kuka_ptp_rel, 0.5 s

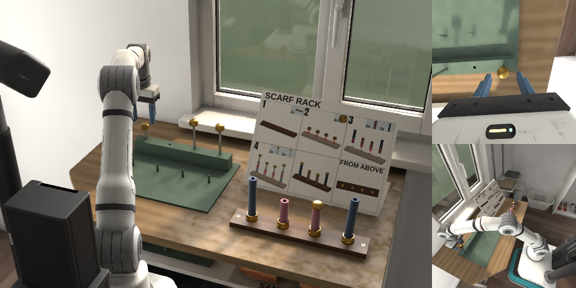R joints -20 35 71 0 74 21, 650 219 137, 1 0 -100, 1 100 0, 55. Torso joints 331. Base. Camera -860 -609 1038, 81 31 -51, 35 -94 -1

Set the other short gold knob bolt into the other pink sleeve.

PTP_REL {A1 0.43, A2 1.22, A3 1.63, A4 0.48, A5 -2.33, A6 -0.07}
